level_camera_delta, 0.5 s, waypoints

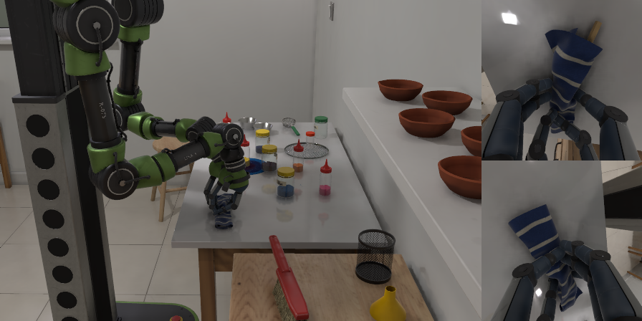R -73 700 1352, -42 91 4, -88 -41 22, 0, tips 0 -4 145, 12 5 146, -12 4 146. L -66 709 1408, -7 98 -18, 100 7 0, 28, tips 0 23 145, 12 -22 146, -12 -22 146. Base. Camera 728, 0 37 93, 100 1 0

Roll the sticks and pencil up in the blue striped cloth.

R500500500t500502499i500498499m500498500 L500483503500500500525t500512500i500489500m500487500 B500500500
